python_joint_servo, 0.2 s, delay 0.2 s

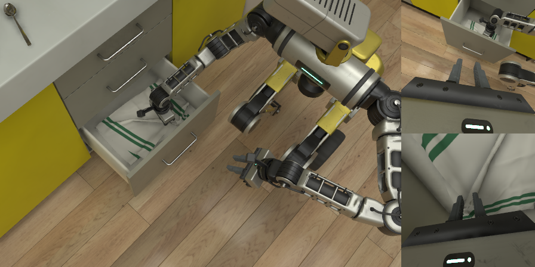R joints 0 28 -1 77 29 -81 6, 332 -391 209, -5 1 -100, -20 -98 0, 22. L joints 82 42 -92 118 84 -41 -3, 398 -12 560, 14 -70 -70, -98 -20 0, 28. Torso joints 7. Camera 829 137 1765, -33 -22 -92, -68 73 6
right.servo_j([-0.008, 0.485, -0.026, 1.345, 0.506, -1.405, 0.113])
right.gripper.move(0.022)
left.servo_j([1.438, 0.737, -1.610, 2.062, 1.465, -0.712, -0.059])
left.gripper.move(0.028)
torso.move(0.007)

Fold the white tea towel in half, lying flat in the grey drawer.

right.servo_j([0.041, 0.455, -0.050, 1.292, 0.470, -1.116, 0.005])
